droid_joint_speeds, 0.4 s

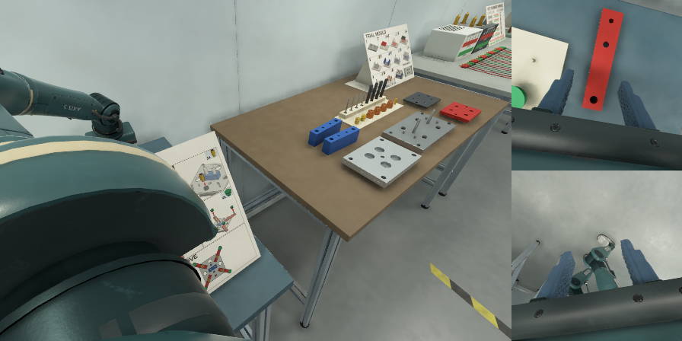R joints 98 97 -94 124 -89 93 -110, 309 -421 167, 0 0 -100, -68 -73 0, 60. L joints 53 109 -94 74 -90 42 60, 159 802 64, 1 41 -91, 100 -5 -1, 58. Torso joints 407. Base. Head 50 40. Camera 84 65 524, 49 59 -64, 76 -64 0

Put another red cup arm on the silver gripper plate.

[0.00, 0.00, 0.00, 0.00, 0.00, 0.00, 0.00, 0.45, -0.06, -0.20, -0.18, -0.14, 0.05, -0.22, 0.08, 0.48, 0.000, 0.000, 0.000, 0.000, 0.00, 0.00]
